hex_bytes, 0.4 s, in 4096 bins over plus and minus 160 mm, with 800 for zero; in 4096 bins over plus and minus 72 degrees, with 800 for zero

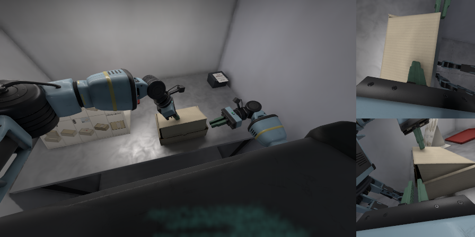R 176 492 349, -94 23 -26, -23 16 96, 11. L -5 452 361, 40 91 7, 18 0 -98, 0. Base. Head -14 52. Camera 600, 0 79 62, 100 0 0

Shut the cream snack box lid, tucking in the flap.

84D7F27D8800800800E5E7F0815828800800800FFF800800800800800
